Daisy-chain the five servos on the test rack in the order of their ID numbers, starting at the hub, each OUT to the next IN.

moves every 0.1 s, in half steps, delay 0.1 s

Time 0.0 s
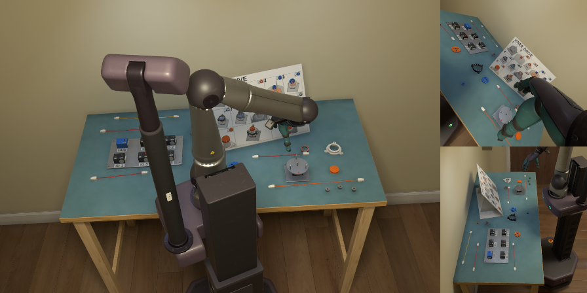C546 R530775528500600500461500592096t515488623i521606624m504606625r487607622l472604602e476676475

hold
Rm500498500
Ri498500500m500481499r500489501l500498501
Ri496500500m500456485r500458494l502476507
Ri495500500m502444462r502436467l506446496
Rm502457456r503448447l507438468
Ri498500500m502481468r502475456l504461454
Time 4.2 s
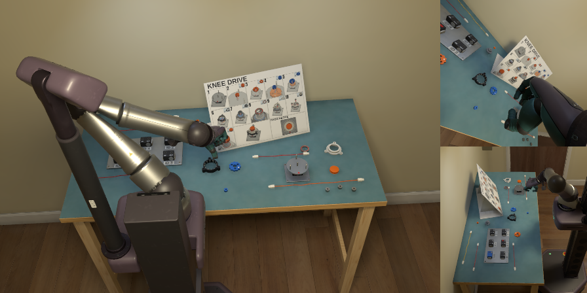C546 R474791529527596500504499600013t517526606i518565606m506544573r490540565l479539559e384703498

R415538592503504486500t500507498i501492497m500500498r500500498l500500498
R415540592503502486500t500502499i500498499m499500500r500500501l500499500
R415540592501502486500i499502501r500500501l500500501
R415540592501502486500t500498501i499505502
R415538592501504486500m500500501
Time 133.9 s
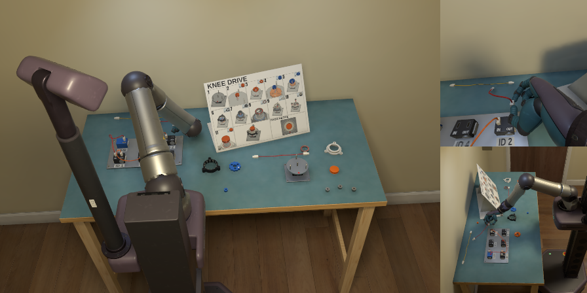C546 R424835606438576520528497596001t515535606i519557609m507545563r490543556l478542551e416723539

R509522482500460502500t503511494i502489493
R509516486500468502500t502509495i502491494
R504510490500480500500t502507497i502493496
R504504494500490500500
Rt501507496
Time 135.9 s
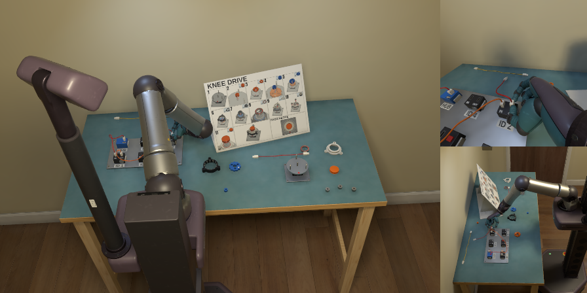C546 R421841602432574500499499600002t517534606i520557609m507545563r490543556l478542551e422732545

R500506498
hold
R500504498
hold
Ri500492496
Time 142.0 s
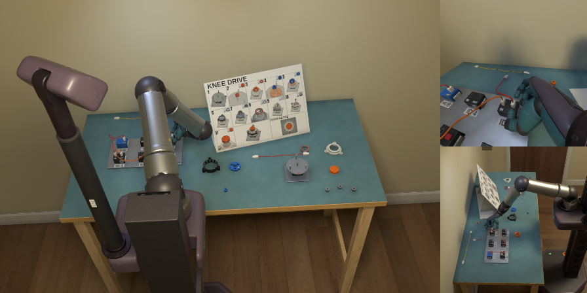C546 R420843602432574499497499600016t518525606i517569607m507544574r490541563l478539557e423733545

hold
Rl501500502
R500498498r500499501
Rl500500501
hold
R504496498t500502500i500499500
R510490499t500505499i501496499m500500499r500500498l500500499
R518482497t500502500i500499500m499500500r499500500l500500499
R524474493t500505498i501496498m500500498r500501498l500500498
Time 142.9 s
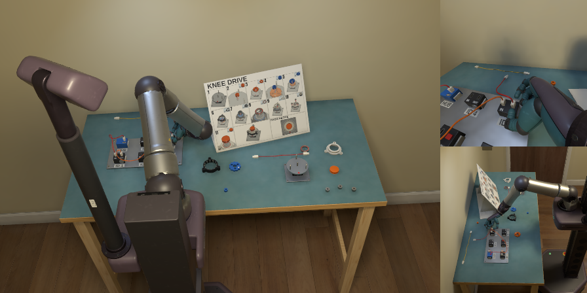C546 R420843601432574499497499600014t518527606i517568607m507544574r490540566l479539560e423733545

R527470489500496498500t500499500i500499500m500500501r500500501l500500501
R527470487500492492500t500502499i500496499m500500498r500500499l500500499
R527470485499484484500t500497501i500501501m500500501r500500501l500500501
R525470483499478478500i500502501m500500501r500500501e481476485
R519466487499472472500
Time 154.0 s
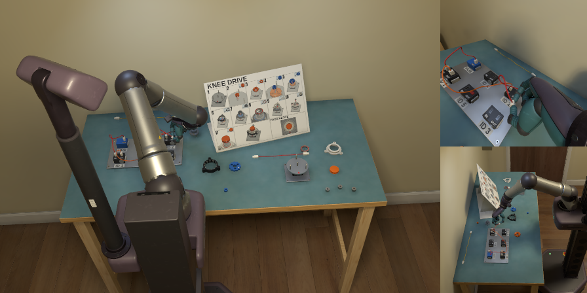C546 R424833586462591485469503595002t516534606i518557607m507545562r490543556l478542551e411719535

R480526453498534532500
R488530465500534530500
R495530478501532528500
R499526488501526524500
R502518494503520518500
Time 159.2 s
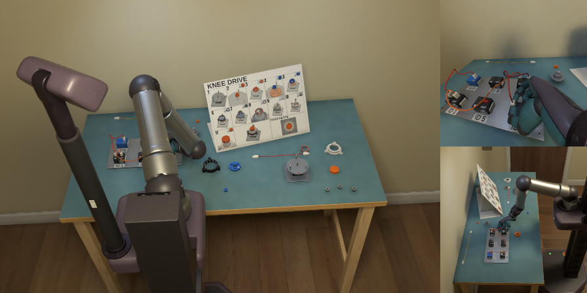C546 R414843579428570502503499600002t515534606i519557607m507545562r490543556l478542551e419730543

R498508494498514500500
R498508496500488500500
R498510498500466500500e509522512
R500510498500462500500t501517491i504481486e509528514
R500510496498484500500
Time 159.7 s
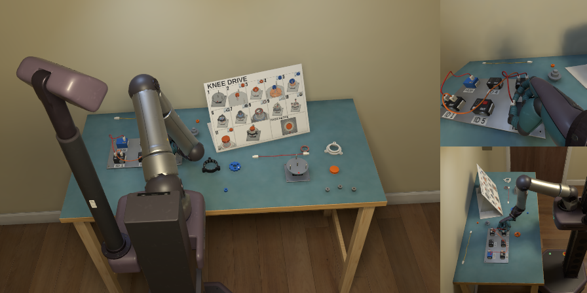C546 R414843579428570504505499600002t515534606i519557607m507545562r490543556l478542551e419729543

R500512494498512500500
R498512492500532500500
R498510492500536500500
R498510494500516502500
R498510494498490502500
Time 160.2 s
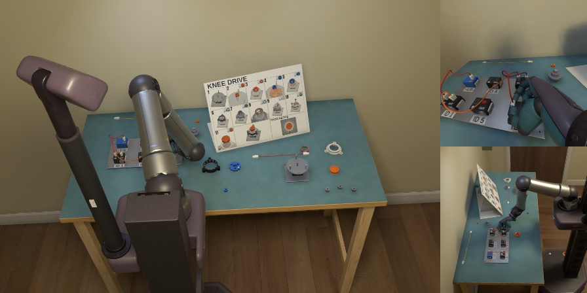C546 R414844579429570507510499600002t515534606i519556607m507545562r490543556l478542551e418730543

R498510496498472502500
R498512496498472500500
R496510494500488500500
R496510494500504500500
R496510492500510500500
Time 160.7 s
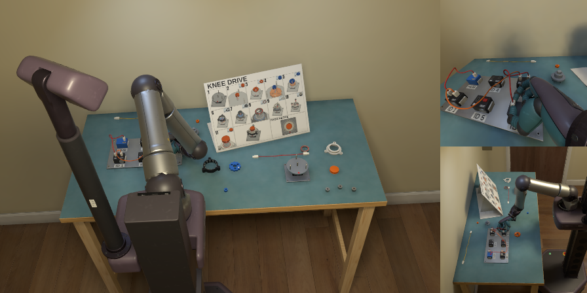C546 R414844579428570500500500600002t516534606i519556607m507545562r490543556l478542550e420730544

hold
hold
Rt499517491
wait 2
R496504494
R496500494t499513493i502486490
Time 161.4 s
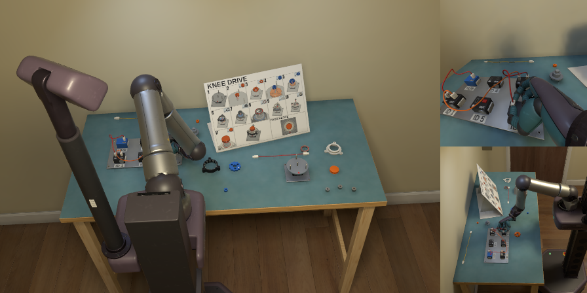C546 R414844579428570503504500600002t516534606i519557607m507545562r490543556l478542551e420730544

R496498494t500505498i501495497
Rt500499500i500501500
Rt500496502i499503500
Rt500494502i499505500
Rt501493502i498507500m500499505r500498504l500498504
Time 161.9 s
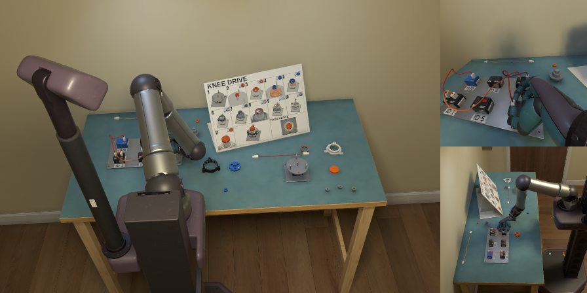C546 R414844579429570503504500600005t515532607i519559607m507545562r490543556l478542551e420729543

Rt502495501m500499508r500499505l500499503
Rt502497499m500499509r500498507l501498506
Rt501496498i499505500m500500506r500499505l501499503
R498498498t500498498m500500504r500499506l500500502
R496496498t500499499m500500503r499499507l500500502
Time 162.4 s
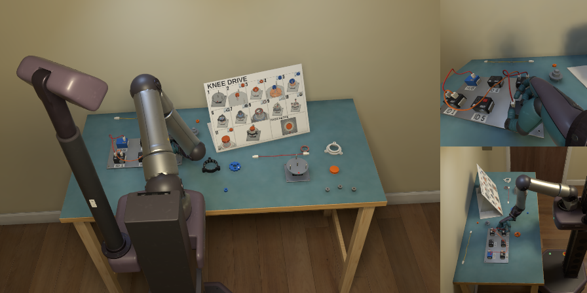C546 R414844579429570503505500600015t517525607i517567607m507544572r490541563l479539556e420729543

Rt500501500r499500508
R496496500r500500506e492502498
Rr500500504l500500502
Rr500500503
Rr500501501
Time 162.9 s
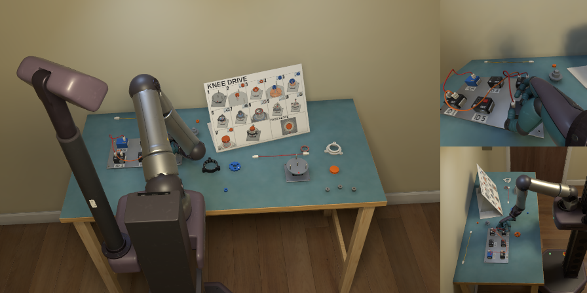C546 R414843579429570504505500600016t517525606i517569607m507544574r490540570l478539559e419729543

Rr500501500
hold
Rr500501500
R500496498r500499500
R506490498r500500499
R514480495
R525472489r500501497
R529464481r500500498
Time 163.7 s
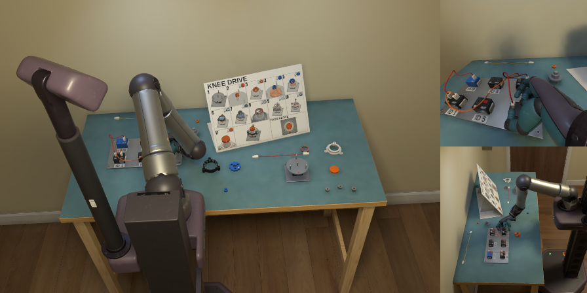C546 R415842579428570503504500600016t517525606i517569607m507544574r490540569l478539560e419728543

R529462475r500500498
R525456475
R519454477
R513448485
R508446490e497454472
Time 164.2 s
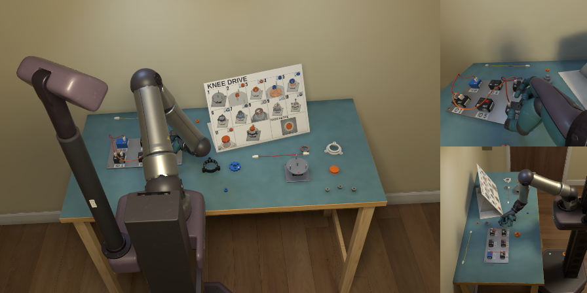C546 R420833574428570503504500600016t517525606i517569607m507544574r490540567l478539560e422721540

R504448494e493456472
R502456496e493464474
R500468496
R502480498
R502488498
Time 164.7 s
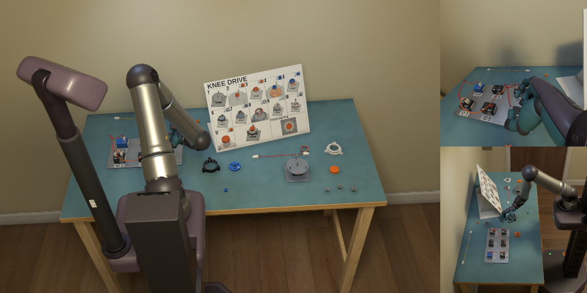C546 R421824573428570503504500600016t517525606i517569607m507544574r490540567l478539560e422712534

hold
hold
hold
R500498508500500492500t500501500
R499498520499500484500t500503499i500497499m500500499r500500499l501500499
R498502542499500472500t500502500i500498500m499500500l501500500
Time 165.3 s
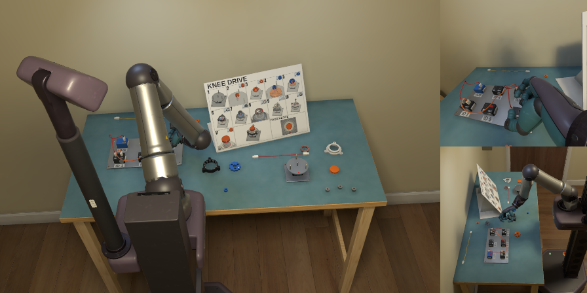C546 R421823573429570503504500600016t517525606i517569607m507544574r490540567l478539560e422711533

R497508558500500464500t500503499i500497499m500500499r500500499l501500499
R497512568502500456500t500499501i500501501m500500501l500500501
R496514572502500454500t500502499i500497499m500500499r500500499l500500499e435504477
R494516572500500452500t500498501i500501501m500500501r500500501l500500501e433510479
R494518572500500452500t500499500i500500501e433518483
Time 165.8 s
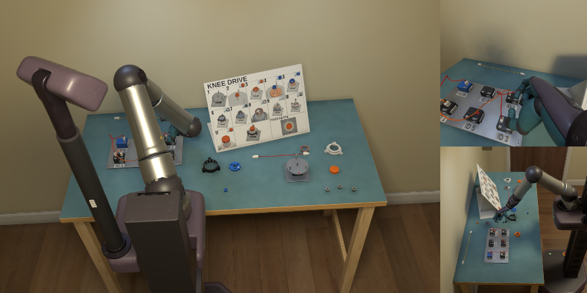C546 R421826585449586503504499600013t517528606i517567607m506543574r490540566l479539559e412709528

R494518572501500450500i500501501r500500501
R496518572503502450500
R494518572503502450500
R494518572503502450500
R494518572501500450500e466536506
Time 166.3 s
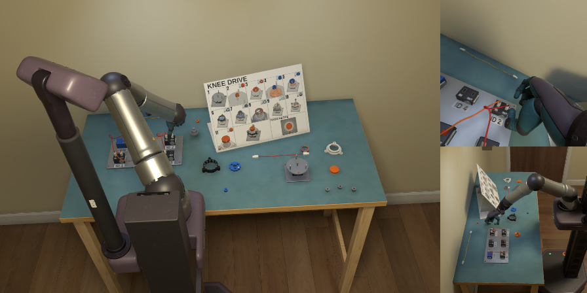C546 R421830599478597503503498600013t517527606i517567608m506543574r490540567l479539560e400714525

R496520570500500452500e491528518
R497518562502500458500e531512530
R497514556504502464500e584494544
R497508550504502468500e598494547
R497506558504502464500
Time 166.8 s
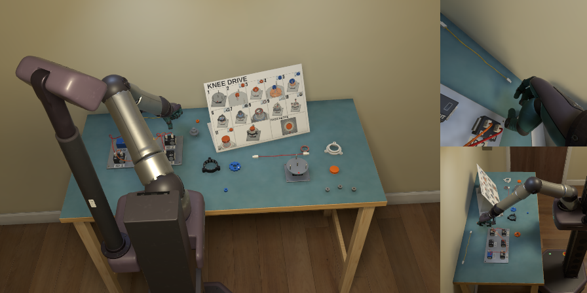C546 R421835615514599503503497600013t517527606i517567608m506543574r490540567l479539560e402717530

R497510564502500458500
R495518568500502454500
R494520570500502452500
R494522570502502452500
R495524568502502452500
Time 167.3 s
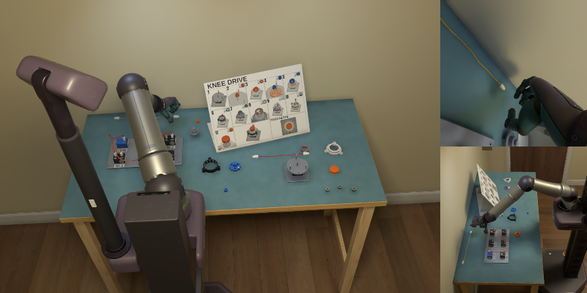C546 R421837627539592503503495600013t517527606i517567608m506543574r490540567l479539560e411726539

R495528564502502454500
R495530558502502456500
R498530542502500462500
R501528524502500470500
R500522508501500480500
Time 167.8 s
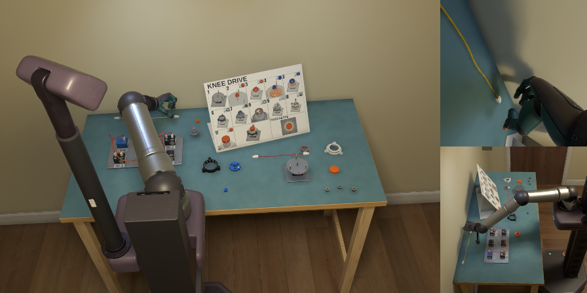C546 R421843642569572503502494600013t517527606i517567608m506543574r490540567l479539560e405750545

R500514502
hold
R502502498502500498500
hold
hold
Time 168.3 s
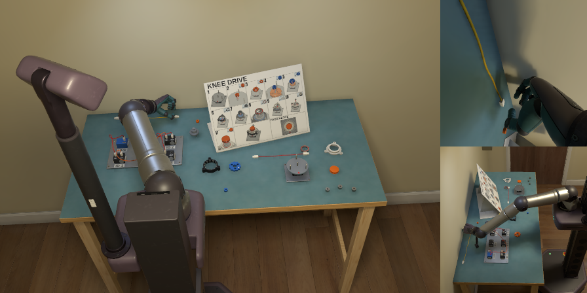C546 R421846643575566503502493600013t517527606i517567608m506543574r490540567l479539560e403759545

hold
R504506498
R506514498
R506520498
R506522498
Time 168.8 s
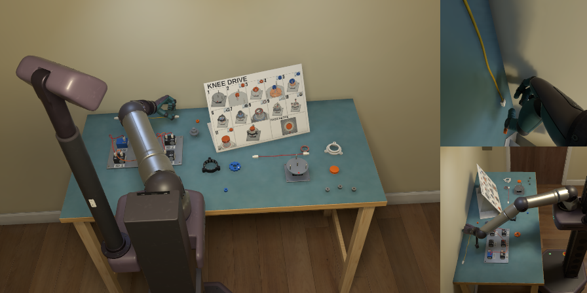C546 R421847643576565503502493600013t517527606i517567608m506543574r490540567l479539560e403760545

R504520498
R502520498
R502518498
R502514498
R502508498
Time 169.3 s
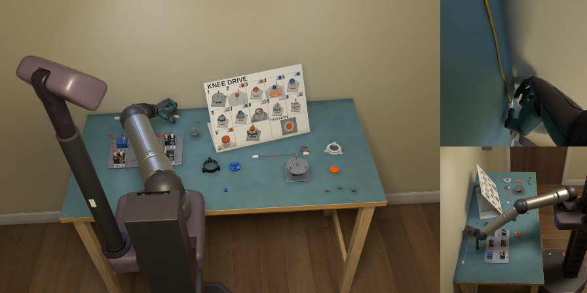C546 R422852643576565503502493600013t517527606i517567608m506543574r490540567l479539560e404764545

hold
hold
Rt501504501i500495500
hold
Ri500495500
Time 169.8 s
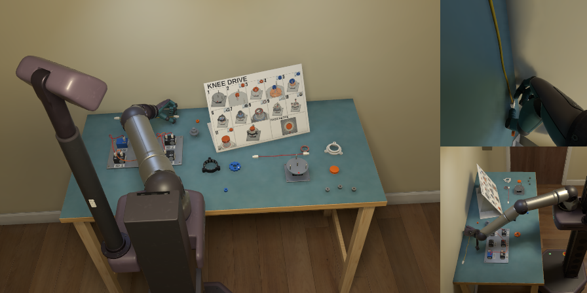C546 R421853643576565503502493600011t516528606i517565608m506543574r490540567l479539560e404766545

Rt502503500i501495500
Ri501495500
Rt502502500i501495500
Rt501503500i500495500
Rt501503500i500494499
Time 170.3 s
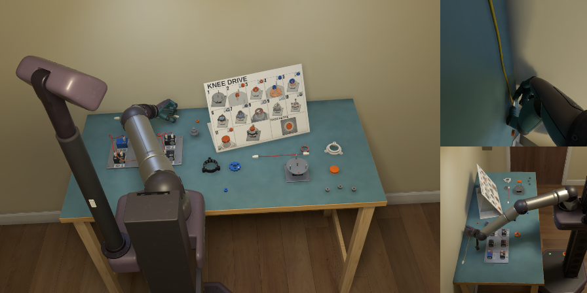C546 R422853644576565503502493600004t517532606i519558608m506543574r490540567l479539560e404766545

Rt501501500i500499499
Rt501504498i501495497m500500499r500500498l500500499
Rt502509495i502490494m500500497r500500497l500500497
Rt502513494i503487492
Rt502512494m500500497r500500497l501500497
Rt502513493i503485491m500500497r500500497l501501498
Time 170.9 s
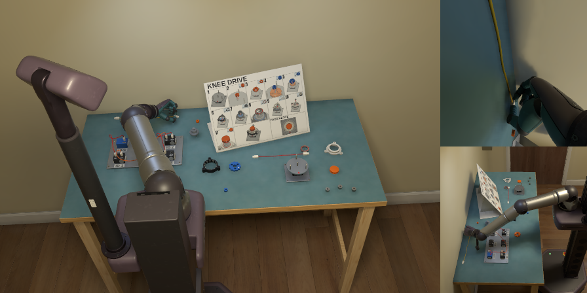C546 R422853644576565503502493600001t517534606i518557608m506544572r490540564l479540557e404766545

Rm500500497l501501498
Rm500500497r500500497l500500498
hold
Rm500500497r500500497l500500498
hold
R500500496m500500497r500501498l500501498
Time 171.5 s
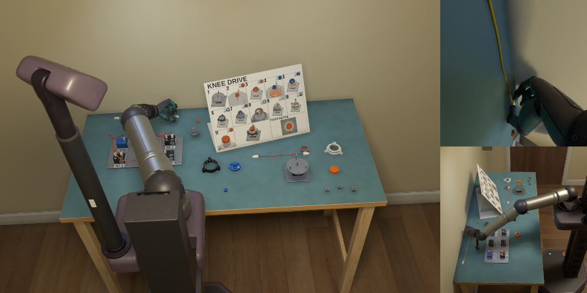C546 R422852644576565503502493600001t517534606i519557608m507544568r490540560l479540554e404766545

R500494496
R500488496
R502478496t502511494i502487492m500501498r500501498l500501499
R502468498500498504500t501507497i501491495
R500458498500492508500t501505497i501493496l500501499
R498444498499484514500m500501499r499502499
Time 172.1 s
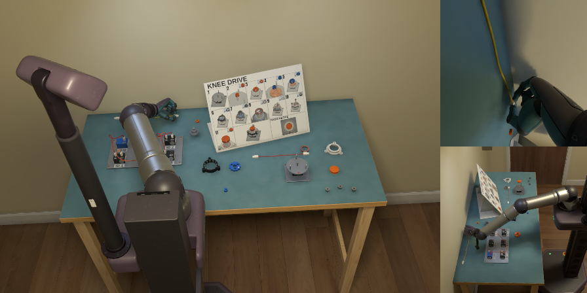C546 R422850643575566503502493600002t517534606i519557608m507544563r490541556l478542551e403762545

R494430498499478520500e518390493
R490410498497474524500e527376487
R484394497497474526500e537372482
R478382497495472526500t501507497i501491495
R474374497495472526500t501506497i501492496
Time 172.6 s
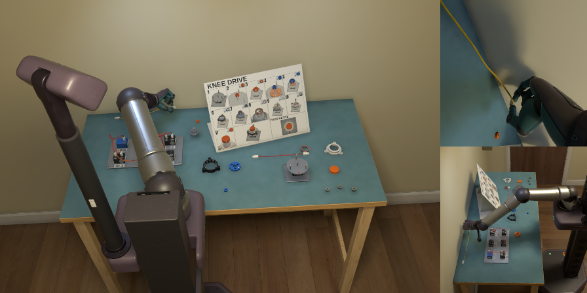C546 R419836644565575513488494599002t518534606i519557608m507545562r490543556l478542551e406740543

R472372499493472526500
R470370498493472526500t501508496i502491495
R470370498491472526500t501509495i502489493
R468370498491472526500t501511494i502488492
R470370498489472525500t501512494i501487492
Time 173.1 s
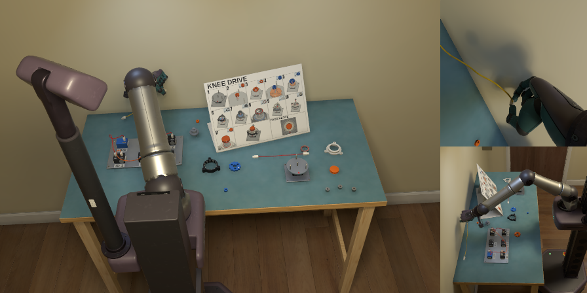C546 R412810644547586521469494595002t518534606i520556609m507545562r490543556l478542551e420717537

R470368500489472525500t501513493i501486491
R470368496487472525500t501514492e609486491
R472368491487472525500
R481374473485472523500
R495386448483472523500
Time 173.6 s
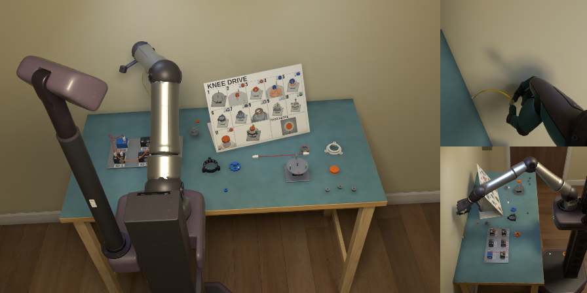C546 R404783644527594521452494587002t518534607i519556609m507545562r490543556l478542551e442709533

R510412418483472523500
R527442395483472523500
R540472382481472521500
R546492376479472521500e611486437
R548502374479472519500e611498439
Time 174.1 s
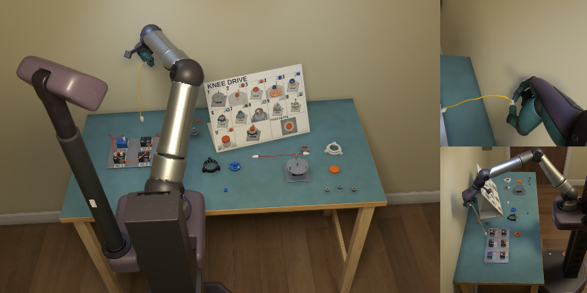C546 R405766628509599514436495577002t517534607i519556609m507545562r490543556l478542551e460703523

R550506372477472519500
R550506372477472519500
R550508372475472519500
R550508374475472517500
R550508374475472515500
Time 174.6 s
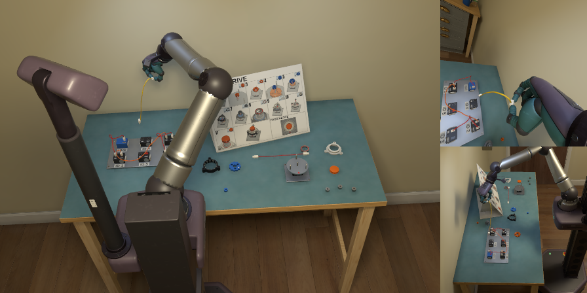C546 R415767602494600500422495563002t517534607i519556609m507545562r490543556l478542551e482702509

R548508374475472515500
R548506372473472515500
R548506372473470513500e563532447
R548506372473470513500
R548508374473470511500
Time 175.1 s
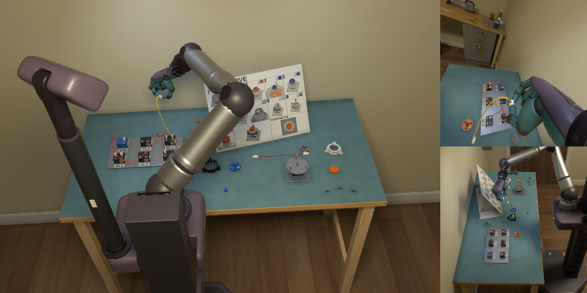C546 R424768575486597482412496547002t517534607i519556609m507545562r490543556l478542551e496706496

R548510374471472511500
R548518376472472509500
R546530378470472508500
R540546388470472506500
R533560404470472504500
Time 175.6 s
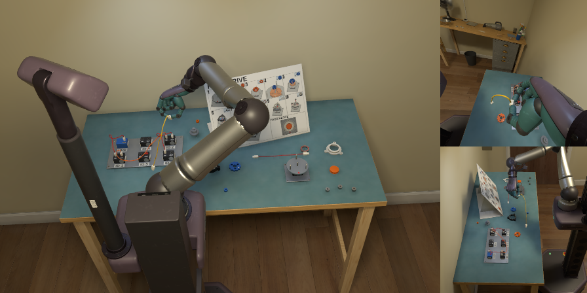C546 R433770552485592464405496531002t517534607i519556609m507545562r490543556l478542551e505711485

R524572423472472505500
R517576443472472503500
R510574458474474503500
R505568470478478501500
R501560478484484501500t501512493i502488492
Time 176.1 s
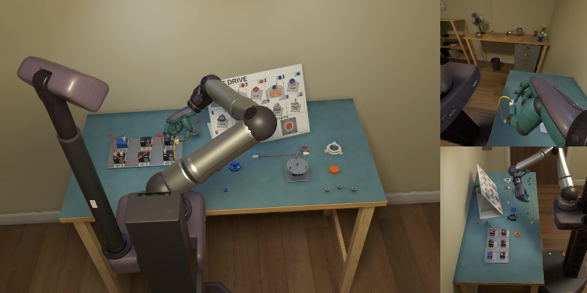C546 R439785533492581442401497510002t517534607i519556609m507545562r490543556l478542551e510720488

R501552482490490499500t501510494i502489493
R498542494496494500500t501506497i501493496
R493530514e500526530
R486522533e496526540
R484518547e490526550
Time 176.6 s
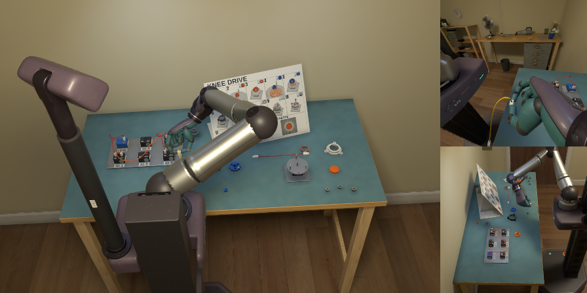C546 R439795530496577436400497502002t517534606i520556609m507545562r490543556l478542551e511726495

R481520551e485524553
R481520553e483526553
R481522551500504498500e486526547
R483524551500512498500e488524537
R485526551502522500500
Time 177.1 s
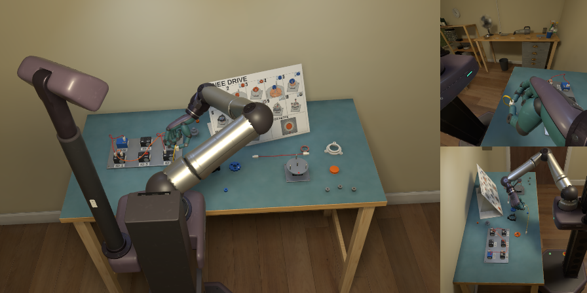C546 R436800541496576436400497502002t518534606i519556609m507545562r490543556l478542551e508732506

R488528549502532500500
R488530547502542500500
R488532545500548500500i501492496
R488536545500550500500
R490538544500550500500t501508496i502491495
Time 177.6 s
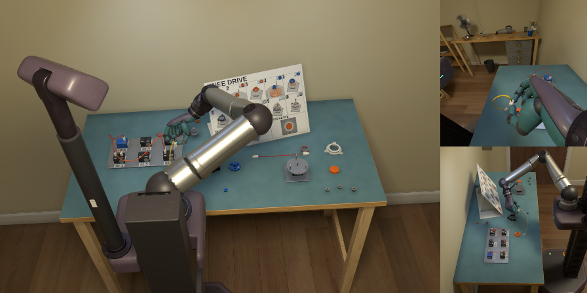C546 R433805551484577438402498522002t518534606i519556608m507545562r490543556l478542551e509736508

R492540542502550500500t500509495i502490494
R492540540502550500500t501511494i503489493
R492542538502550500500t501512493i503487491
R492544538502550500500t501513493i501486491
R494546536500552500500i497487491
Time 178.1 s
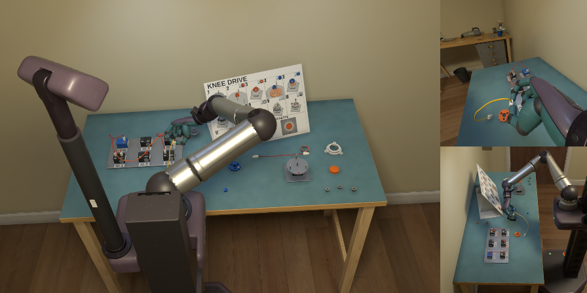C546 R430814562461577449418498558001t517534606i525555609m507545562r490543556l478542551e512739505

R492546534500550500500t503513493
R494546534500550498500
R492548532502550498500
R494548532502552498500
R493550528502552500500
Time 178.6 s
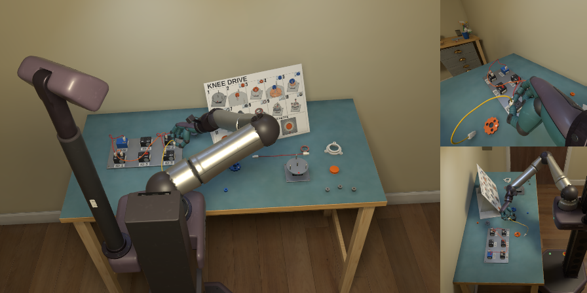C546 R428824570446577465444498583002t517534607i518556609m507545562r490543556l478542551e514742503

R495542522502542500500
R495526512500526500500
Rt502512493i503488492
Rt501508495i502492494
Rt501506496i502493495
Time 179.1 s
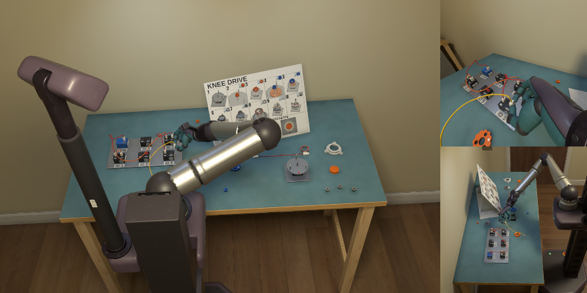C546 R427832575439577481467498595002t517534607i518556609m507545562r490543556l478542551e515745502

hold
Ri501493496
Rt500506497
R498500498
R496500498
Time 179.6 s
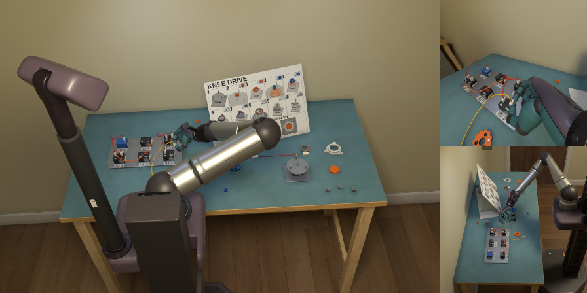C546 R427832575439577481468498595002t518534606i519556608m507545562r490543556l478542551e515745503

hold
hold
hold
hold
R498516506500516500500
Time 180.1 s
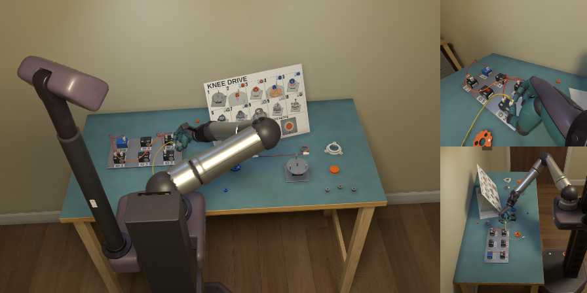C546 R427832575439577481468498595002t517534607i518556608m507545562r490543556l478542551e515745503

R497532514500532500500
R495540514500542500500
R495534512502542500500
R498524506502536500500t500507496i501492496
R498516504500528500500t500506496i501493496
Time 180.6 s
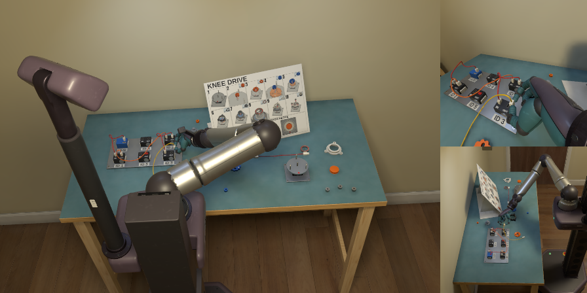C546 R426838578436577493487498599002t517534607i518556608m507545562r490543556l478542551e515749504

R500508502500518498500
R498504500
hold
hold
hold
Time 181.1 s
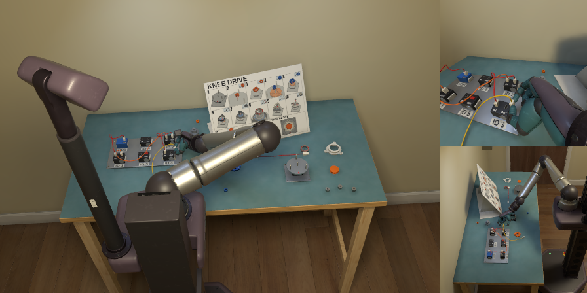C546 R426840579436577502500498600002t517534606i518557608m507545562r490543556l478542551e515750504

R494500500500496504500
R488500499500494506500
R482502499500490508500
R478504499499490510500
R480506499500490508500
R484506501500494508500
